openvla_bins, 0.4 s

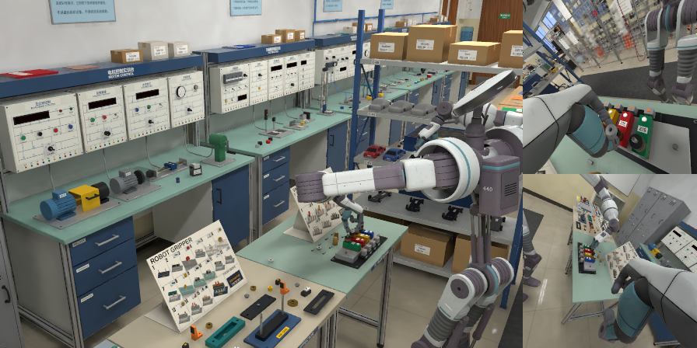R 883 -111 2634, 0 94 34, -93 12 -34, 22, tips 24 29 133, 25 88 135, 9 54 92. L 445 267 2385, 0 94 33, -98 6 -17, 10, tips 23 -36 153, 24 -77 155, 9 -55 87. Base. Camera 1169, 0 -94 -34

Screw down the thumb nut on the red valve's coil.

128 128 128 128 128 128 47 128 128 128 128 128 128 128 128 128 128 128 128 128 128 128 0 123 125 127 130 131 126 128 128 128 128 128 128
